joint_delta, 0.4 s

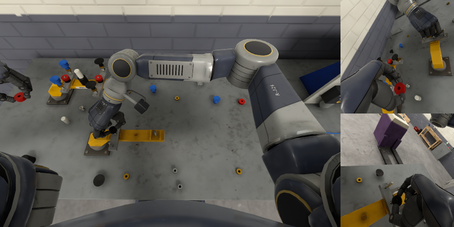R joints -7 85 -89 79 113 -62 -50, 293 193 134, -2 3 -100, -64 77 3, 10, tips 17 28 107, 18 62 108, 6 45 62, -11 43 56, -22 42 51. L joints 96 86 -69 84 118 -94 -62, 363 453 237, 0 0 -100, -57 82 0, 22, tips 15 -27 124, 24 -63 126, 6 -64 125, -10 -43 56, -22 -42 51. Torso joints 605. Base. Head 0 60. Camera 100 3 589, 50 0 -87, 0 -100 0

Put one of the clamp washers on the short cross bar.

R500495498500496503499490t500502498i501494497m500500500r500500500l501500500 L500500500500500500500485t501491498i499505499m500504499r500500500l500500500 B500500500
